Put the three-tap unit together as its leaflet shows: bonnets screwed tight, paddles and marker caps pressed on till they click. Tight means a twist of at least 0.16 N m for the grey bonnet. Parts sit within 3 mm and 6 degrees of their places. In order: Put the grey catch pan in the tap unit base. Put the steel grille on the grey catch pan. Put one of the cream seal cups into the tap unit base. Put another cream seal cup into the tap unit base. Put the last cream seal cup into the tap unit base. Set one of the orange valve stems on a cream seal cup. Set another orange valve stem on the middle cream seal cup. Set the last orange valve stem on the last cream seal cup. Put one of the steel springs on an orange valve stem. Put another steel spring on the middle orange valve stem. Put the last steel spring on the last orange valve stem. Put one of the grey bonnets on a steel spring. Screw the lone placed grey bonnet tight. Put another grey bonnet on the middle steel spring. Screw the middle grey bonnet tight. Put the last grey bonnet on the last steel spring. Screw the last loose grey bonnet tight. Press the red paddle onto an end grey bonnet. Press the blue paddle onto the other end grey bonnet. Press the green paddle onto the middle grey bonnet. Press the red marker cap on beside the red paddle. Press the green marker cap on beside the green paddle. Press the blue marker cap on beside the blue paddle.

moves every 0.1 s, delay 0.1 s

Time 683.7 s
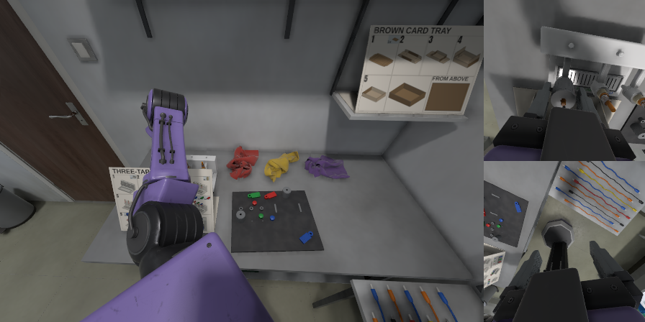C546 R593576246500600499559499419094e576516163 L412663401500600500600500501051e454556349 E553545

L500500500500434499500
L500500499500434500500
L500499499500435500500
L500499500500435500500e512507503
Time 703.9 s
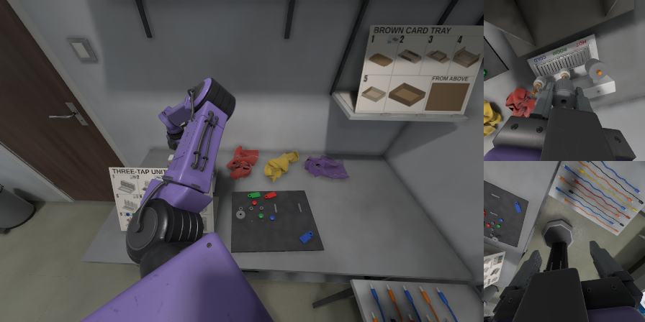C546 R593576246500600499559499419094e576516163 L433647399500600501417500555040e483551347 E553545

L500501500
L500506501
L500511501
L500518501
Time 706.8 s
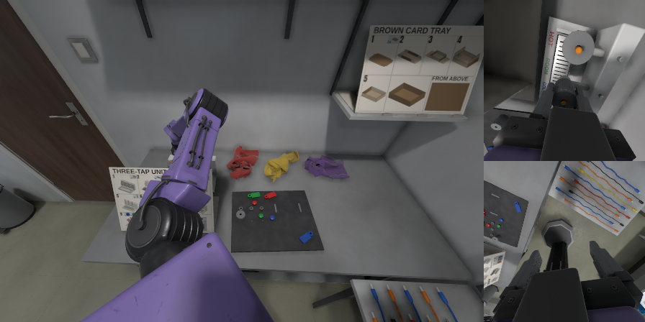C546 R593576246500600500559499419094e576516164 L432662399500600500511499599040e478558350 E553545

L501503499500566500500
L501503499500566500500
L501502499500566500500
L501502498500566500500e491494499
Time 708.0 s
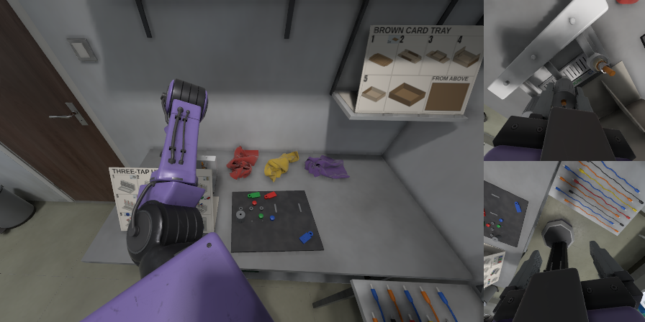C546 R593576246500600499559499419094e576516163 L432662400500600500553500415040e466550348 E553545

L499501498500566500500
L499501498500567500500e482495496
L499501498500563500500
L499501498500543500500
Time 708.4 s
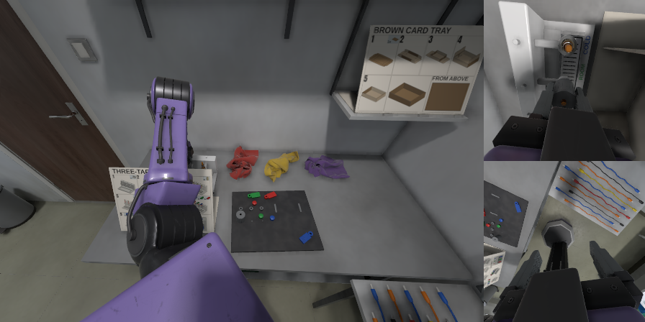C546 R593576246500600499559499419094e576516163 L433663400499600500473500404040e459548347 E553545

L499501499500521500500
hold
hold
hold
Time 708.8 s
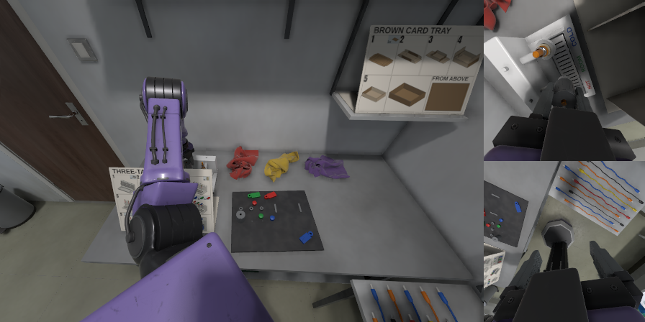C546 R593576246500600499559499419094e576516163 L433663400499600500439500421040e456547346 E553545

L499501499500500500514
L499501499500500500511
hold
hold
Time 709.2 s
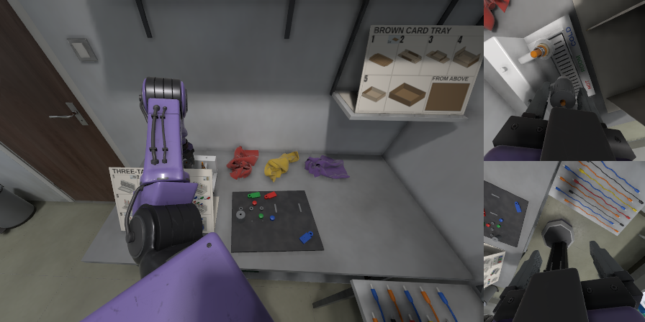C546 R593576246500600499559499419094e576516163 L433663400499600500439500421051e456548346 E553545

L500499500500492500500
L500499500500479500500
L500499500500463500500
L500500500500449500500
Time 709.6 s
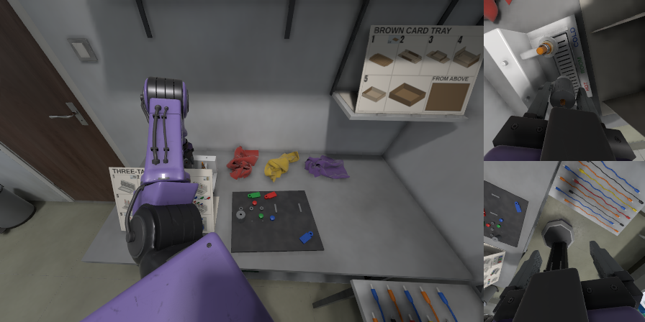C546 R593576246500600499559499419094e576516163 L432663400500600500452500412051e457548347 E553545

L500500500500440500500e520505504
L500500500500436500500
L501500500500435500500
L501500500500435500500
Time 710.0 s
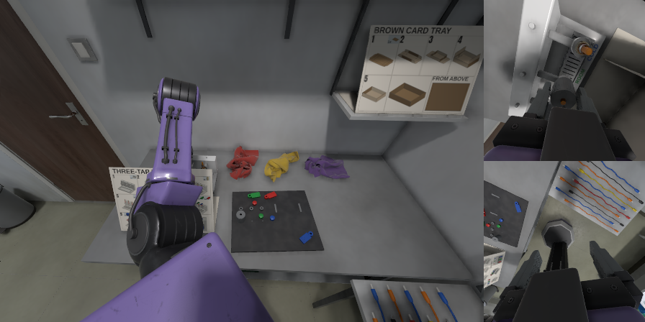C546 R593576246500600499559499419094e576516163 L432663400500600500524500403051e463549348 E553545

L501500500500434500500e517507503
L500500500500434500500
L500500500500435500500
L500499501500435500500e514508502
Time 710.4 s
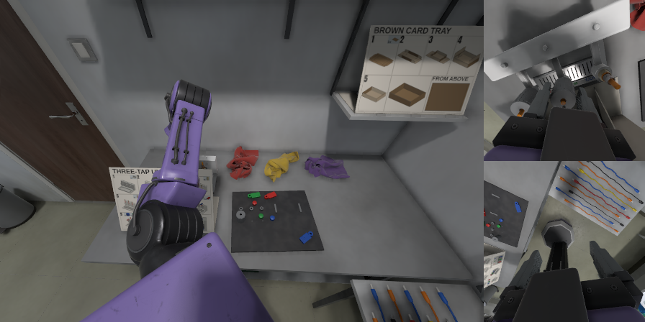C546 R593576246500600499559499419094e576516163 L432663399500600500588500452051e469552349 E553545

L500499501500435500500
L500499500500434500500
L500500499500435500500e512507501
L500500499500435500500
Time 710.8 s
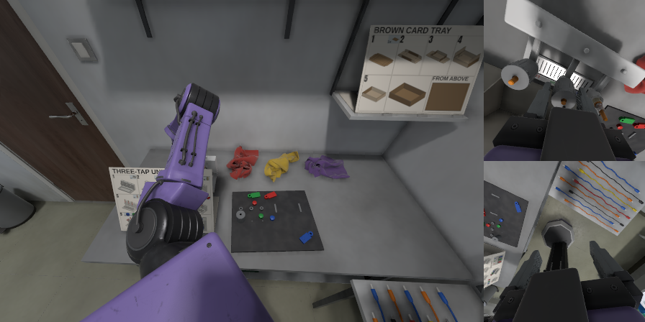C546 R593576246500600499559499419094e576516163 L432662399500600500595500532051e474554349 E553545

L500500500500435500500
L500500501500434500500e510507500
L500500500500434500500
L500500500500434500500
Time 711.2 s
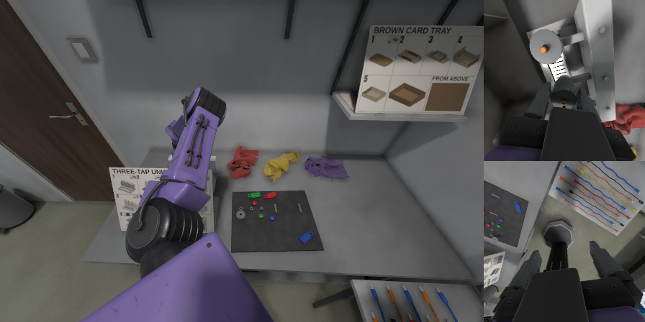C546 R593576246500600499559499419094e576516163 L433663399500600500531500595051e478558350 E553545

L501500500501435500500
L500500500501435500500e508506500
L500500500500435500500
L500499500500434500500
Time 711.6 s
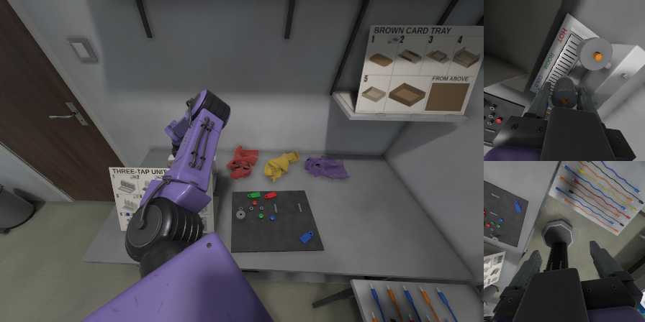C546 R593576246500600499559499419094e577516163 L433663399500600501461500592051e480559350 E553545

L500499500500447500500
L500500500500469500500
L500500500500488500481
hold
